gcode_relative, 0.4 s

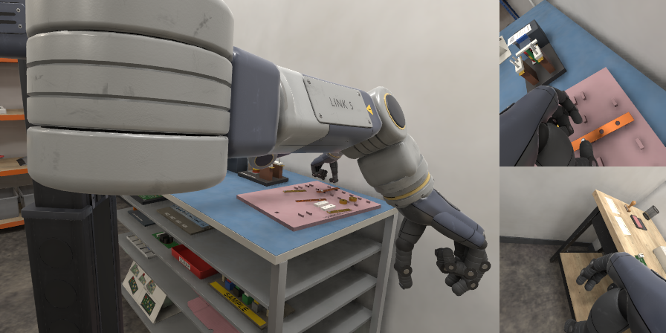R 493 -240 175, 1 0 -100, 100 0 1, 49, tips 15 14 125, 24 79 126, 6 78 125, -10 40 66, -21 40 60. L 521 596 58, 16 7 -99, 57 -82 3, 14, tips 17 -26 106, 17 -67 108, 6 -43 74, -10 -40 66, -21 -39 59. Base. Camera 251 -658 428, -2 97 -25, 100 3 4

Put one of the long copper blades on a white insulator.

T1 G91 G1 X0.0 Y0.0 Z0.0 A0.0 B0.0 C0.0 S49.2
T2 G91 G1 X0.9 Y0.9 Z-2.1 A0.0 B0.0 C0.0 S13.7
